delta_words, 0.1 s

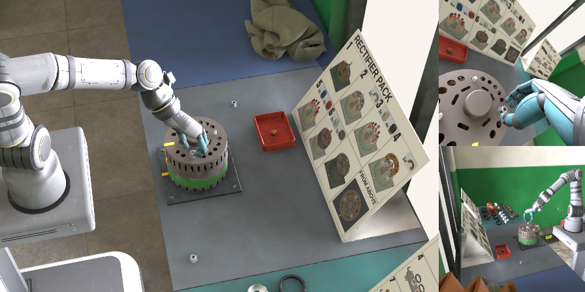R -86 1134 956, -1 100 0, 85 1 -52, 21, tips 13 23 104, 20 56 105, 5 56 105. Base. Camera 1279, -2 76 65, 100 2 0

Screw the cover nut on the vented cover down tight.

R up 1 ccw 29 tipright 1 open 1t500500500i500500500
